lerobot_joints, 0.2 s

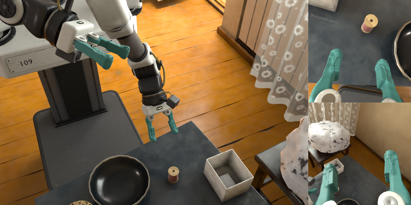R joints -24 -5 -1 140 143 33 -1, 434 49 949, 70 66 -29, 70 -56 44, 72. L joints -30 59 -22 140 -5 -52 -150, 370 178 592, 59 0 -81, 1 -100 0, 52. Torso joints 480. Camera 854 -57 1277, -64 27 -72, 40 92 -1
{"right_j1.pos": -23.6, "right_j2.pos": -4.6, "right_j3.pos": -0.6, "right_j4.pos": 139.5, "right_j5.pos": 142.8, "right_j6.pos": 33.1, "right_j7.pos": -0.7, "right_grip.pos": 100, "left_j1.pos": -30.5, "left_j2.pos": 59.2, "left_j3.pos": -21.9, "left_j4.pos": 140.1, "left_j5.pos": -5.4, "left_j6.pos": -51.8, "left_j7.pos": -150.1, "left_grip.pos": 72, "t1.pos": 480.0}

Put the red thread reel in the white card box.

{"right_j1.pos": -23.6, "right_j2.pos": -4.5, "right_j3.pos": -0.6, "right_j4.pos": 139.5, "right_j5.pos": 142.8, "right_j6.pos": 33.1, "right_j7.pos": -0.7, "right_grip.pos": 100, "left_j1.pos": -30.4, "left_j2.pos": 59.0, "left_j3.pos": -22.1, "left_j4.pos": 138.3, "left_j5.pos": -5.8, "left_j6.pos": -49.8, "left_j7.pos": -149.9, "left_grip.pos": 72, "t1.pos": 480.0}
